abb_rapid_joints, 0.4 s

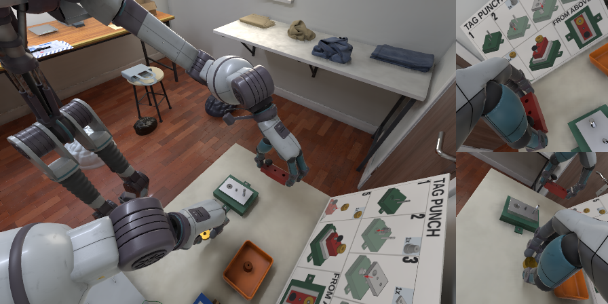R joints 68 51 -71 108 73 -51 -11, 621 -117 59, 0 0 -100, 47 88 0, 17, tips 22 38 153, 34 77 155, 9 74 154. L joints 51 32 -39 106 29 -79 31, 730 116 111, 4 0 -100, -97 22 -4, 79, tips 22 -8 153, 30 -107 155, 6 -108 155. Torso joints 537. Base. Camera 750 -295 607, -26 62 -74, 91 42 3
T_ROB_R: MoveAbsJ [67.6,51.4,-70.8,108.3,72.8,-50.9,-10.7], vmax, fine, tool0;
T_ROB_R: g_MoveTo 17.3;
T_ROB_R: Set_thumb [21.8,38.0,152.7];
T_ROB_R: Set_index [33.8,77.1,154.6];
T_ROB_R: Set_middle [9.0,74.2,154.2];
T_ROB_L: MoveAbsJ [50.9,31.9,-39.4,106.4,29.0,-78.9,31.1], vmax, fine, tool0;
T_ROB_L: g_MoveTo 78.8;
T_ROB_L: Set_thumb [21.8,-8.4,153.4];
T_ROB_L: Set_index [30.1,-107.4,154.7];
T_ROB_L: Set_middle [5.8,-107.8,154.8];
Set_torso [537.2];
Set_base [0.0,0.0,0.0];

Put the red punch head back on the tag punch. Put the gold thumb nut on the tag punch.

T_ROB_R: MoveAbsJ [66.2,53.1,-69.5,111.9,63.4,-51.2,4.1], vmax, fine, tool0;
T_ROB_R: g_MoveTo 2.1;
T_ROB_R: Set_thumb [22.8,52.5,148.6];
T_ROB_R: Set_index [32.6,68.8,151.6];
T_ROB_R: Set_middle [8.9,67.2,151.1];
T_ROB_L: MoveAbsJ [48.0,29.6,-42.2,117.1,23.6,-87.2,37.9], vmax, fine, tool0;
T_ROB_L: g_MoveTo 64.1;
T_ROB_L: Set_thumb [22.5,-25.2,153.0];
T_ROB_L: Set_index [30.0,-96.6,154.7];
T_ROB_L: Set_middle [5.8,-102.1,154.3];
Set_base [0.1,0.0,0.0];
